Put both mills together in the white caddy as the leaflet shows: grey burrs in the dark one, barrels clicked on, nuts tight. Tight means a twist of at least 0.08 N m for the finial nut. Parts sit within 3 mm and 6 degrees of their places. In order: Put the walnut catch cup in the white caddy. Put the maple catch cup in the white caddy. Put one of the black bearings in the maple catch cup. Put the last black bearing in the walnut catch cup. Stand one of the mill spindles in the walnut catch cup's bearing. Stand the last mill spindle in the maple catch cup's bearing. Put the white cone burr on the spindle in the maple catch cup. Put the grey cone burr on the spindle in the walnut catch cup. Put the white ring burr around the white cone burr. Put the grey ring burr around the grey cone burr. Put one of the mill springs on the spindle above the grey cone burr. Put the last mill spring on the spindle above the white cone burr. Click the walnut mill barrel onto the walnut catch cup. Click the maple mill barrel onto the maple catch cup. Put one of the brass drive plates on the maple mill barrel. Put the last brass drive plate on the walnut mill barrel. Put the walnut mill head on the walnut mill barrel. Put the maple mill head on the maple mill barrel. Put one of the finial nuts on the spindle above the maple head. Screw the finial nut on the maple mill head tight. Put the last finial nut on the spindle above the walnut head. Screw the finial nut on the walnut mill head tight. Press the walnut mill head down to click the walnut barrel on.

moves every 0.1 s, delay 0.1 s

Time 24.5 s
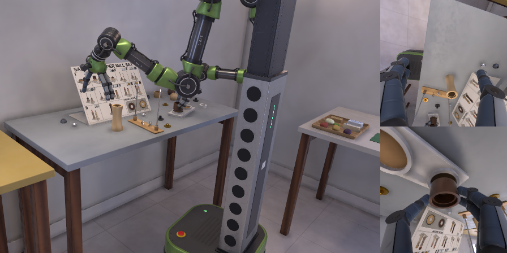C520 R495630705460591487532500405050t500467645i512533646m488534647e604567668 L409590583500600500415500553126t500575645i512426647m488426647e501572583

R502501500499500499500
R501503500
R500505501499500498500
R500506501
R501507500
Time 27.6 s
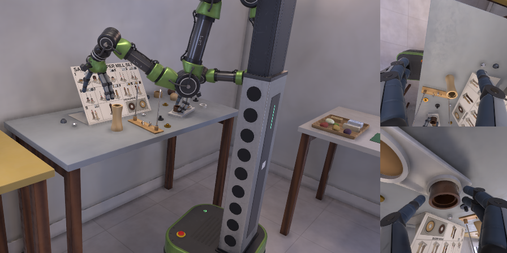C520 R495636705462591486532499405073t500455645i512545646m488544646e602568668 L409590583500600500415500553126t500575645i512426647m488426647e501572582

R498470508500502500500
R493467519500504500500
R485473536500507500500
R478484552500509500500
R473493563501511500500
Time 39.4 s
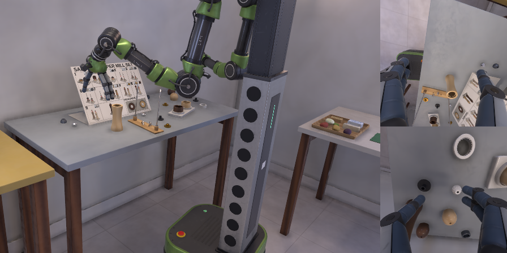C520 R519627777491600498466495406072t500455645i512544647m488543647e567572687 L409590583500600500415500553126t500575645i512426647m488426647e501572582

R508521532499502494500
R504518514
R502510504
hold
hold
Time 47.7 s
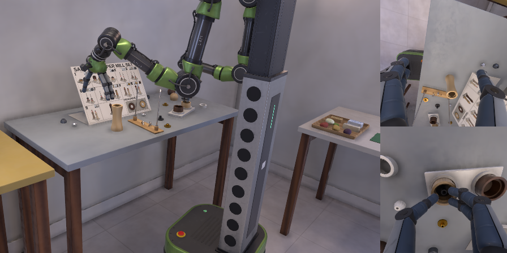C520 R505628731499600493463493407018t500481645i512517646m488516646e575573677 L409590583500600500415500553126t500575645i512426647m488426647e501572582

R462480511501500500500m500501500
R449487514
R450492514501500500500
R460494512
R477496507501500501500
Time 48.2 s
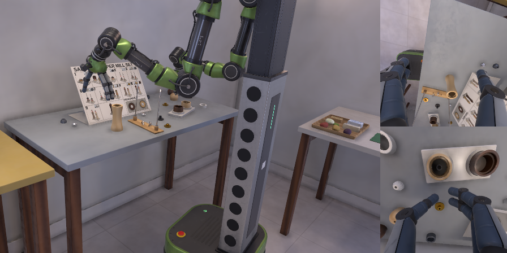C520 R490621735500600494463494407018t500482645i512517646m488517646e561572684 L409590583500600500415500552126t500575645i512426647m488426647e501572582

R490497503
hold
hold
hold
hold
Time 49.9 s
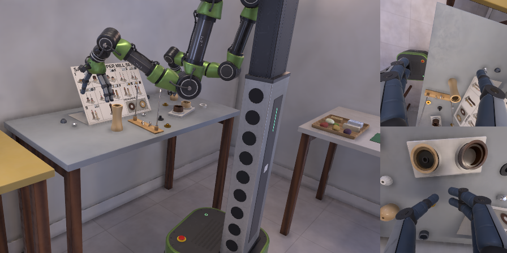C520 R486621726499600494463494407018t500482645i512517646m488517646e557571677 L411590572500600499415501553126t500575645i512426647m488426647e503572573

B462549500
B460551500
B460551500
B462548500
B466544501
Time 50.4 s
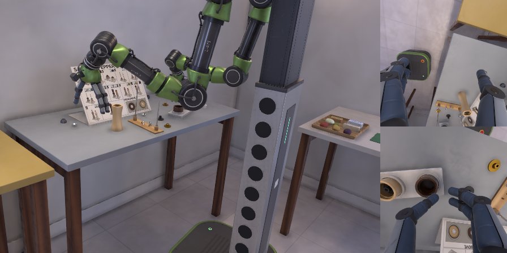C520 R489621692499600495463495407018t500482645i512517646m488517646e561571645 L415590538500600500415500552126t500575645i512426647m488426647e506572541

B471537501
B477529500
B484519500
B493509500
hold
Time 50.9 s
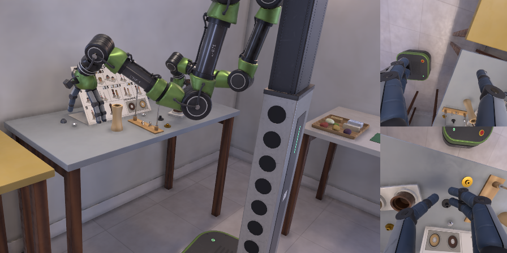C520 R492620671499600495463495407018t500482645i512517646m488517646e563571622 L417590517500600500415500552126t500575645i512426647m488426647e509572518

hold
hold
hold
hold
hold
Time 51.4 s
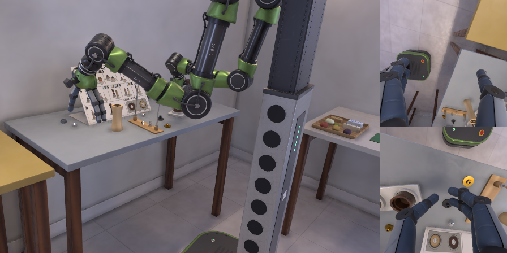C520 R491621673499600495463495407018t500482645i512517646m488517646e563571622 L417590518500600500415501552126t500575645i512426647m488426647e509572518

hold
hold
hold
hold
hold
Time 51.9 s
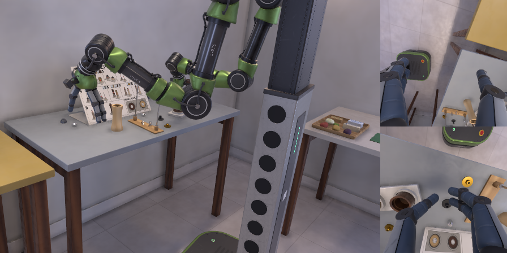C520 R491621672499600495463495407018t500482645i512517646m488517646e563571622 L417590518500600500415500552126t500575645i512426647m488426647e509572518

hold
R493502502t500495500i500505500m500505500
R483505505
R468509509
R458514511501500500500
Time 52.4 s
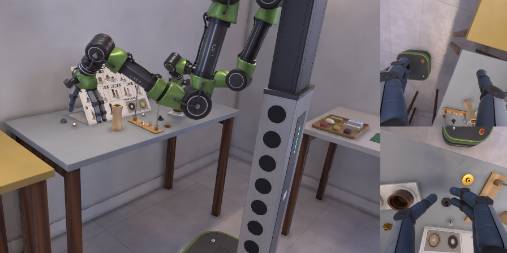C520 R488622673499600495463495407026t500478645i512521646m488520646e561570623 L417590518500600500415500552126t500575645i512426647m488426647e509572518

R454520512
R458524511501500501500
R471524508
R485521505
R495514502501500501500
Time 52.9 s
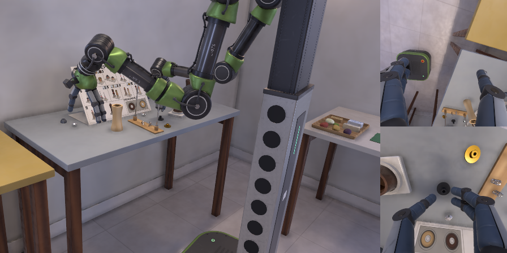C520 R472631678499600496463496407028t500477645i512522646m488522646e545565629 L417590518500600500415500552126t500575645i512426647m488426647e509572518

R500507501
hold
hold
R501500500
hold
R501504500
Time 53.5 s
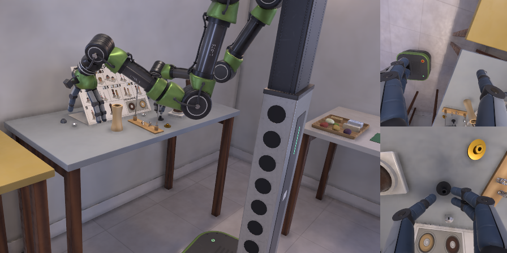C520 R471634678499600496463496407028t500477645i512522646m488522646e544564630 L417590518500600500415500552126t500575645i512426647m488426647e509572518

R501511501
R501517501
R501519501
R501516501
hold
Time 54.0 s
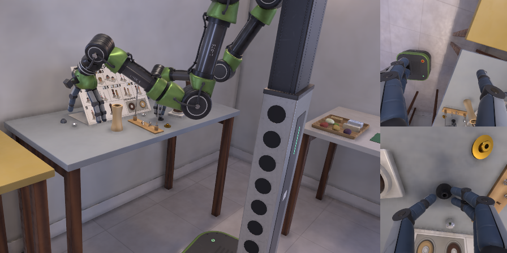C520 R471639679499600496463496407028t500477645i512522646m488522646e543563630 L417590518500600500415500552126t500575645i512426647m488426647e509572518

hold
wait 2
Rt500508500i500492500m500493500
Rt500511500i500488500m500489500
Rt500508500i500492500m500492500
Rt500504499i500497499m500497500
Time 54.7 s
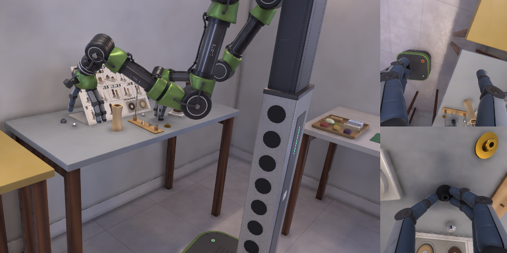C520 R471641679499600496463496407018t500483646i512517647m488517646e542563631 L417590518500600500415500552126t500575645i512426647m488426647e509572518

Rt500503500i500497500m500498500
Rt500503499i500498499
Rt500506498i500495499m500496499
Rt500501500i500499500m500499500
Rt500503499i500497499m500497499
Rt500507497i500495498m500494497
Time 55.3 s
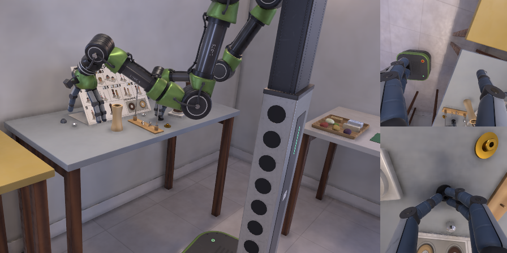C520 R471641679499600496463496407005t500489644i512511646m488512646e542563630 L417590518500600500415500552126t500575645i512426647m488426647e509572518

Rt500509496i500493497m500493497
hold
R501498500m500494498
R500496500
R501489500
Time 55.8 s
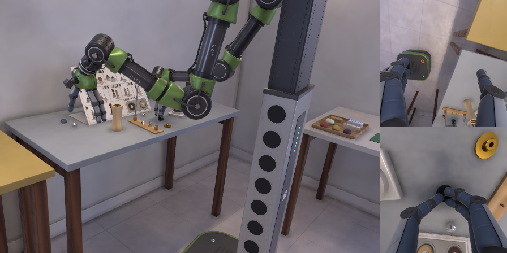C520 R471641679499600496463496407002t500491644i512510646m488510645e542563630 L417590518500600500415500552126t500575645i512426647m488426647e509572518

R501479500
R508470508500503500500
R519464521500508500500
R532466536500513500500
R541471547500517500500
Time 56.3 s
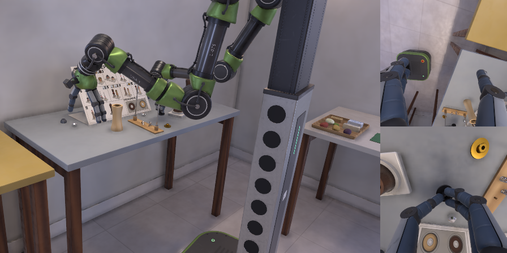C520 R473632681498600497460496408002t500491644i512510646m488510645e544564630 L417590518500600500415500552126t500575645i512426647m488426647e509572518

R547477553499520500500
R548482554499521499500
R542491546500517499500
R529504531501512499500
R516511516
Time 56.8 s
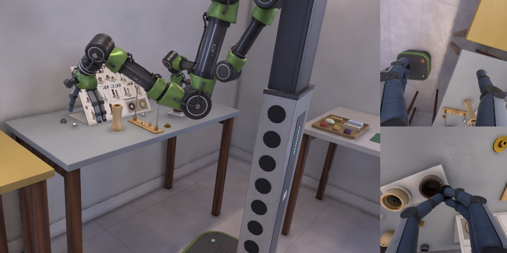C520 R490623701497600496438495422002t500491644i512510645m488510645e550564637 L417590518500600500415500552126t500575645i512426647m488426647e509572518

R507509506
R503504502500501500500
hold
hold
hold
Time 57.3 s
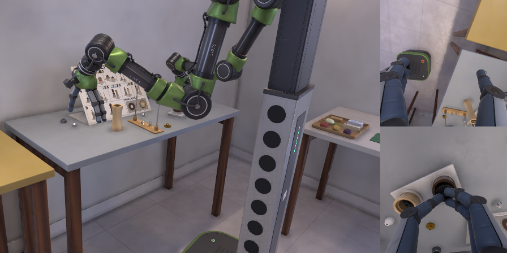C520 R495626705498600497434496425002t500491644i512510645m488510645e550564639 L417590518500600500415500552126t500575645i512426647m488426647e509572518

hold
R501501501497500501500
R501504501494500503500
R502506502493500503500
R502507501
R502507500
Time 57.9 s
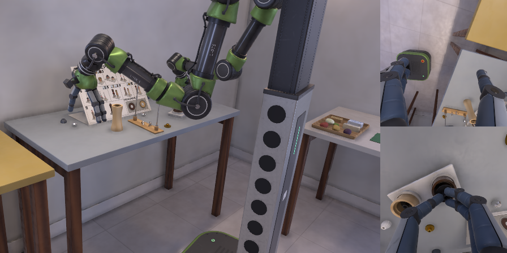C520 R494627706495600492434491426002t500491644i512510645m488510645e550564640 L417590518500600500415500552126t500575645i512426647m488426647e509572518

R501507499
R501506499
R501507499
R501506500
R501504500
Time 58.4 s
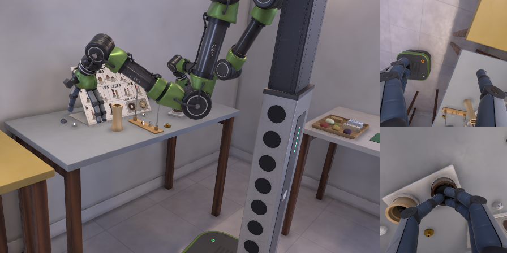C520 R495630706495599490434489426002t500491644i512510645m488510645e550563641 L417590518500600500415500552126t500575645i512426647m488426647e509572518

hold
hold
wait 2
Rt500502499i500498499m500498499
Rt500495501i500503501m500504501
Rt500491501i500507501m500507501
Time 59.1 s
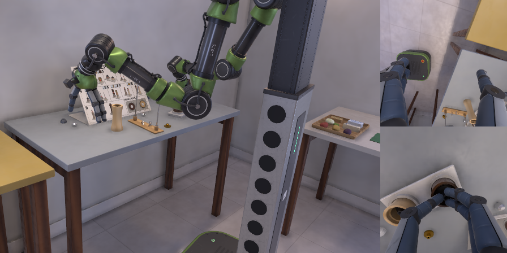C520 R495631706495599490434489426002t500491644i512510645m488510645e550563641 L417590518500600500415500552126t500575645i512426647m488426647e509572518

Rt500491501i500507501m500507501
Rt500494501i500506501m500506501
Rt500495501m500505501
R501499500t500496502i500501500
R501496500t500495502
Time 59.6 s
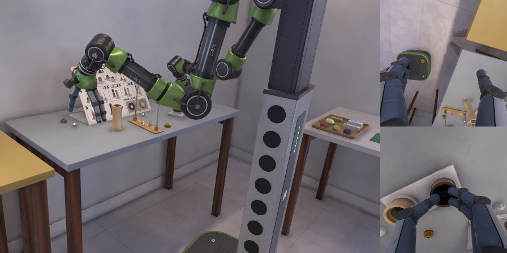C520 R495631706495599490434489426016t500484644i512517647m488516646e550563641 L417590518500600500415500552126t500575645i512426647m488426647e509572518

R501488500i500499500m500503501
R501481499499501501500
R501476495495504504500t500497501m500499500
R501477490490509507500t500501500
R501482484485515512500
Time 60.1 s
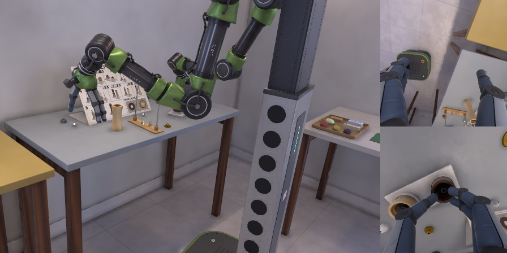C520 R495626705493599489433487427021t500480646i512517647m488519647e551564641 L417590518500600500415500552126t500575645i512426647m488426647e509572518

R500489480481519515500t500503499
R501493478478522517500m500499500
R500494478476523517500
R501495476476523518500
R501496475476523518500
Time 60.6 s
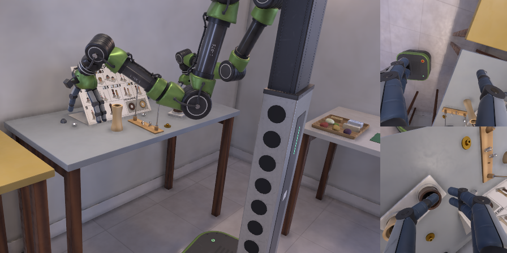C520 R494621697468590470423457454018t500482646i512516647m488517647e556565641 L417590518500600500415500552126t500575645i512426647m488426647e509572518

R501496472476523517500
R501495469476523517500
R500495466475522516500
R500494462474522516500
R499494457473522515500
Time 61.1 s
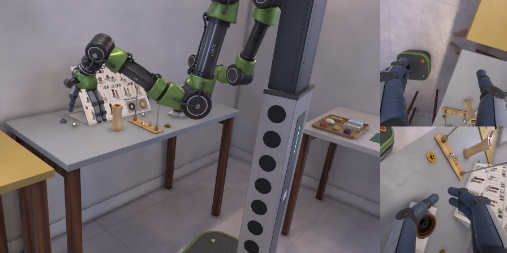C520 R493619685436565459429429498018t500482645i512516647m488517647e565569636 L417590518500600500415500552126t500575645i512426647m488426647e509572518

R499494452473522514500
R498493448472521513500
R497492446472521512500
R497492446471520512500
R497493448470520511500
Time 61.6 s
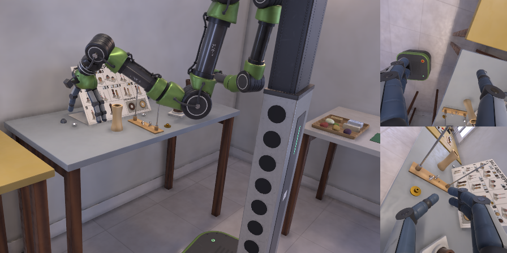C520 R490616666413535464451426546018t500482645i512516647m488517647e576572621 L417590518500600500415500552126t500575645i512426647m488426647e509572518

R497493451470520510500
R497493455470521510500
R498494459470521509500
R498494463470521509500
R498494465470520508500
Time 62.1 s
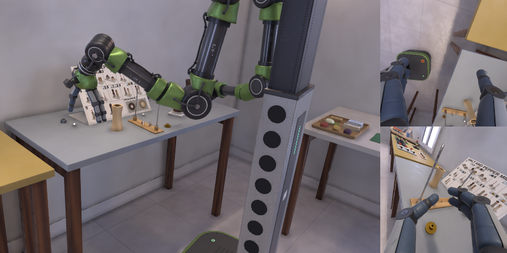C520 R488612646402510483480449584018t500482645i512516647m488517647e588572604 L417590518500600500415500552126t500575645i512426647m488426647e509572518

R497493466470520508500
R495493468470520508500
R491495471471519507500
R485498480477515505500
R482501488485510503500
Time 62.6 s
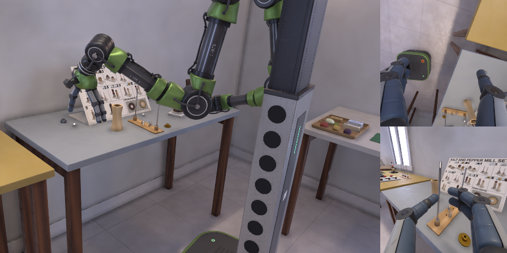C520 R485609633401496511511488599018t500482645i512516647m488517647e602569596 L417590518500600500415500552126t500575645i512426647m488426647e509572518

R485501495
R492500498497502501500
hold
hold
hold
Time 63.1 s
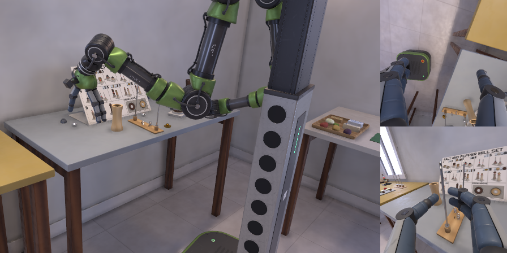C520 R480609631402496521521503598018t500482645i512516647m488517647e604569601 L417590518500600500415500552126t500575645i512426647m488426647e509572518

hold
R500500500
Rt500496501i500504501m500503501
Rt500482505i500519505m500518505
Rt500465505i500537504m500536504
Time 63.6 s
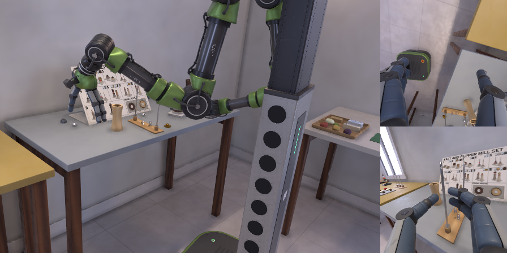C520 R480609631402496521520503598019t500482646i512517647m488517647e604569601 L417590518500600500415500552126t500575645i512426647m488426647e509572518

Rt500454501i500543501m500543501
Rt500459496i500541496m500541496
Rt500473495i500527495m500527495
Rt500487496m500515496
hold
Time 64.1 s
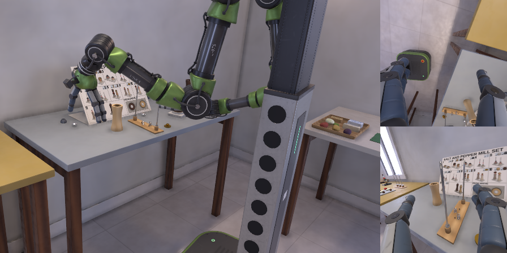C520 R480609631402496521520502598122t500429647i512569649m488568649e604569601 L417590518500600500415500552126t500575645i512426647m488426647e509572518

Rt500500499i500501499m500501499
R497499501t500509500i500492500m500492500
R490500502t500512500i500489500m500489500
R482500504t500511500i500489500m500489500
R477501505t500510499i500490499m500490499
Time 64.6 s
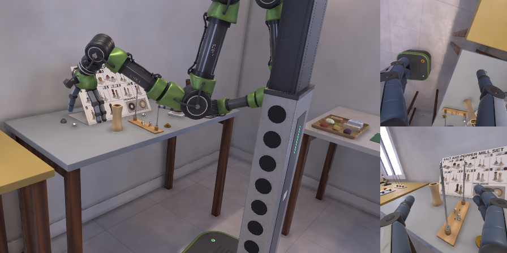C520 R478609631402496521520502598113t500435646i512564647m488564647e603569602 L417590518500600500415500552126t500575645i512426647m488426647e509572518

R477501505t500510499i500490499m500490499
R480501504t500511499i500490499m500490499
R487500502t500512500i500488500m500488500
R493499501t500513497i500487497m500487497
Rt500513492i500487493m500487493
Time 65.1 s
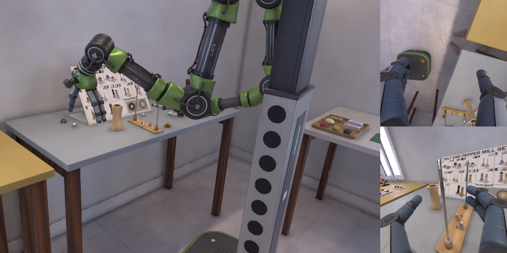C520 R469610633402496521520503598082t500450645i512549646m488549646e596571606 L417590518500600500415500552126t500575645i512426647m488426647e509572518

Rt500513487i500487487m500487487
Rt500512487i500488487m500488487
Rt500511491i500490491m500490491
Rt500511496i500490496m500490496
Rt500499500i500501500m500501500
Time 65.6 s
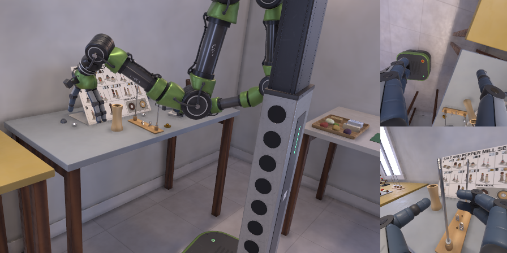C520 R469610633402496521520502598043t500470630i512529632m488529632e596571606 L417590518500600500415500552126t500575645i512426647m488426647e509572518

Rt500505497i500496498m500496498
Rt500501499i500499499m500499499
Rt500502499i500498499m500498499
R501500500t500504501i500495500m500495500
hold
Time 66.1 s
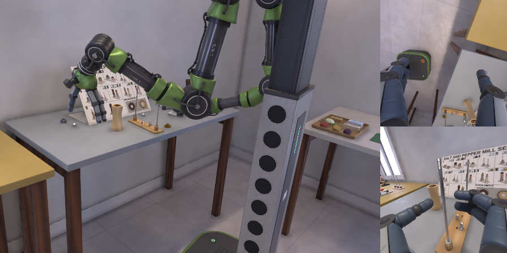C520 R469610633402496521520502598035t500474629i512526630m488526630e596571606 L417590518500600500415500552126t500575645i512426647m488426647e509572518

Rt500505500i500495500m500495500
R501500500t500505500i500495500m500495500
Rt500505500i500495500m500495500
Rt500505500i500495500m500495500
Rt500505500i500495500m500495500
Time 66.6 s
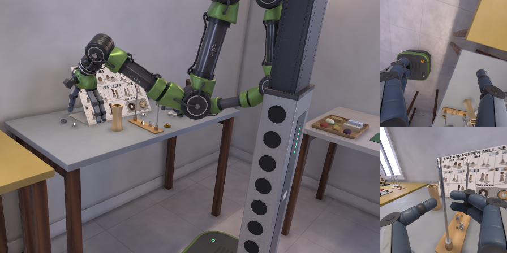C520 R469610633402496521520502598021t500481629i512518630m488518630e596571606 L417590518500600500415500552126t500575645i512426647m488426647e509572518

Rt500505500i500495500m500495500
Rt500505500i500495500m500495500
Rt500505500i500495500m500495500
Rt500505500i500495500m500495500
Rt500505500i500495500m500495500
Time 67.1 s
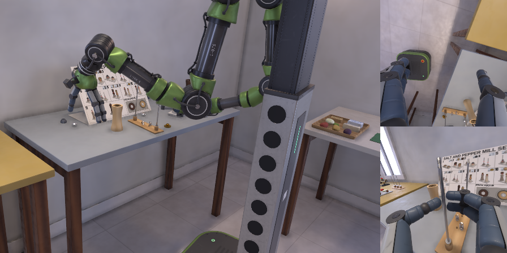C520 R469610633402496521520502598007t500488629i512512630m488511630e596571606 L417590518500600500415500552126t500575645i512426647m488426647e509572518

Rt500505500i500495500m500495500
Rt500501499i500500499m500499499
Rt500503497i500498498m500498498
Rt500504496
Rt500503498
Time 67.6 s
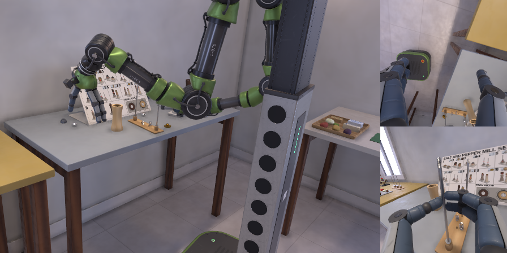C520 R469610633402496521520502598003t500490629i512510630m488510631e596571606 L417590518500600500415500552126t500575645i512426647m488426647e509572518

Rt500501500i500499500m500499500
R500500501t500498502i500501501m500501501
Rt500497501i500503501m500502501
Rt500496500i500504500m500504500
R501499500t500495500i500505500m500505500
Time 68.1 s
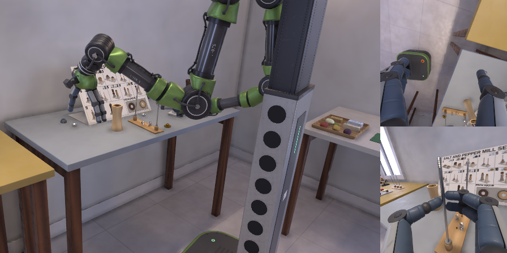C520 R469610633402496521520502598006t500488630i512511631m488511631e595571607 L417590518500600500415500552126t500575645i512426647m488426647e509572518

hold
Rt500497500i500502500m500502500
Rt500499499
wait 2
R500500502
R499499503
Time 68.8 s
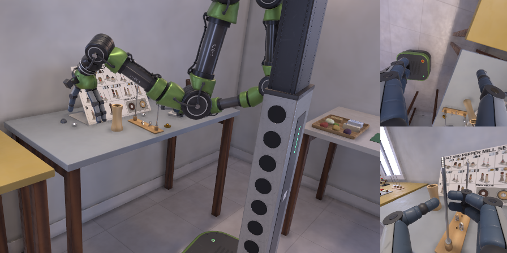C520 R469610633402496521520502598014t500484629i512515631m488515631e595571607 L417590518500600500415500552126t500575645i512426647m488426647e509572518

R499499503
R500499502
hold
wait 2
Rt500505500i500494499m500494499
hold
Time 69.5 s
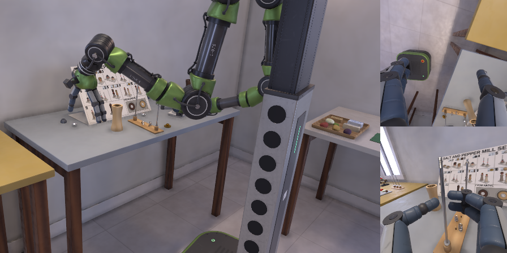C520 R468610634402496521520502598014t500484629i512515631m488515631e595571607 L417590518500600500415500552126t500575645i512426647m488426647e509572518

Rt500505500
Rt500505500i500495500m500495500
Rt500501500i500495500m500495500
Ri500499500m500499500
Rt500503497i500499498m500499498
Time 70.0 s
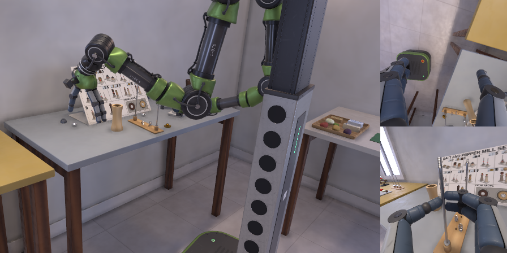C520 R468610634402496521520502598003t500489630i512509631m488509631e595571607 L417590518500600500415500552126t500575645i512426647m488426647e509572518

Rt500506496i500499498m500499498
Rt500505497
Ri500497499m500497499
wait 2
R501497500
R501494500
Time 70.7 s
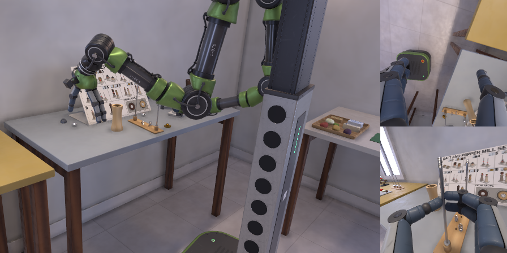C520 R468610634402496521520502598002t500490629i512509630m488509630e595571607 L417590518500600500415500552126t500575645i512426647m488426647e509572518

R501490500
R501488500
R502491500
hold
R502498500
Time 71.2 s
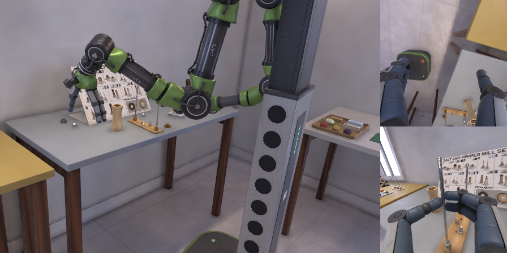C520 R468607634402496520520503598002t500490629i512509630m488509631e596571606 L417590518500600500415500552126t500575645i512426647m488426647e509572518

hold
hold
hold
R501489501
R502479503
R506471514
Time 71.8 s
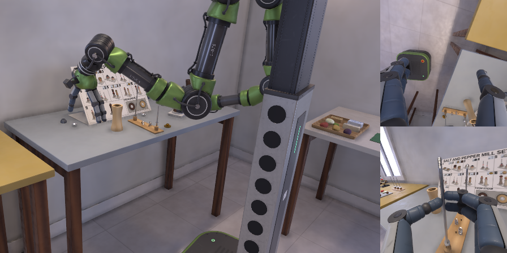C520 R468605634402496520520502598002t500490629i512509630m488509631e596571606 L417590518500600500415500552126t500575645i512426647m488426647e509572518

R511470528501501500500
R516476548501503499500
R520485563501505499500
R523492573501506499500
R524495577501506499500
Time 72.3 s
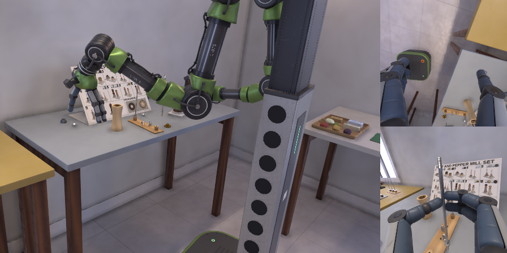C520 R474595650403497523523501597002t500490629i512509630m488509631e596571602 L417590518500600500415500552126t500575645i512426647m488426647e509572518

R524495578501506499500
R524496578501506499500
R524496578501506499500
R525496578501506499500t500503499i500497498m500497498
R524496576501506499500
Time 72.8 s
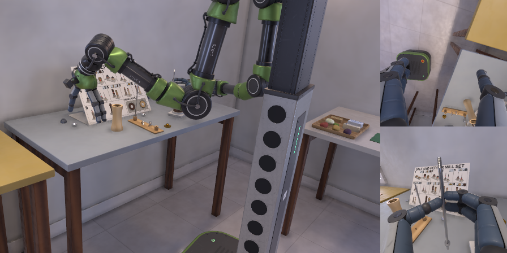C520 R484594682405498530530499595002t500490629i512509630m488509631e584572608 L417590518500600500415500552126t500575645i512426647m488426647e509572518

R523499570501506499500
R517507552
R511514531
R506513514
R503508505
